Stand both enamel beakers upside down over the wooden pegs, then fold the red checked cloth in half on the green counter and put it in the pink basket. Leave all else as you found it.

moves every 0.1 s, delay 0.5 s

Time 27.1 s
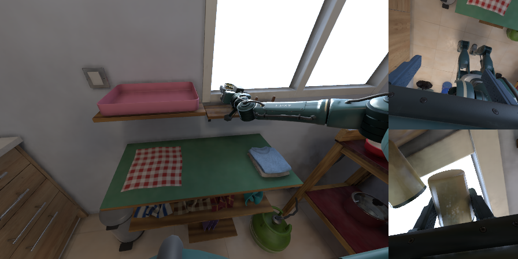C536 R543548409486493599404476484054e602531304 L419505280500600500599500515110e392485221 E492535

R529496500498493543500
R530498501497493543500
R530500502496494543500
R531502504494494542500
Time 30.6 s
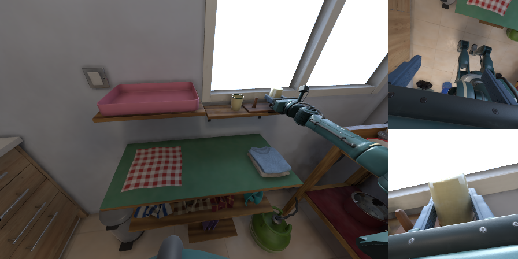C536 R603563416486500599599500514054e618561286 L420505280500600500599500515110e392485221 E492535

hold
hold
R500499500
R500498500
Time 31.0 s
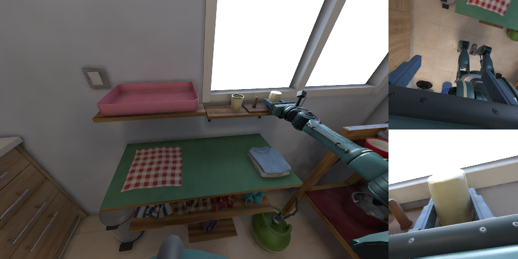C536 R603567416487499599599500513054e616566286 L419505281500600500599500515110e392485221 E492535

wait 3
R500501500
R500503500
R500505500
R500505500
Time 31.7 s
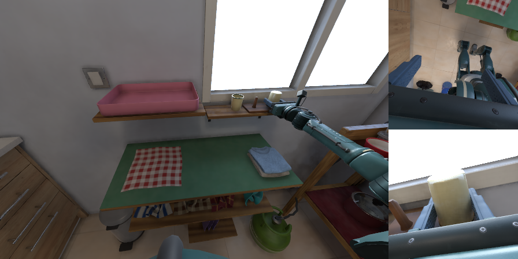C536 R603567416487499599599500513054e616565286 L419505281500600500599500515110e392485221 E492535

R500505500
R500506500
R500500500
hold
hold
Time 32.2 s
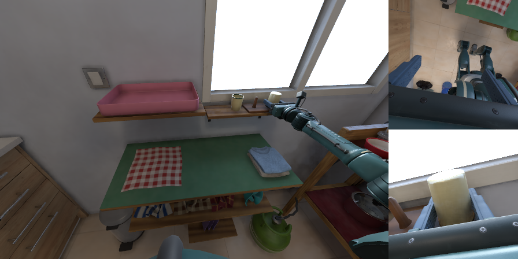C536 R603568416487500599599500513054e616566286 L420505281500600500599500515110e392485221 E492535

hold
hold
hold
R499500500500500500526
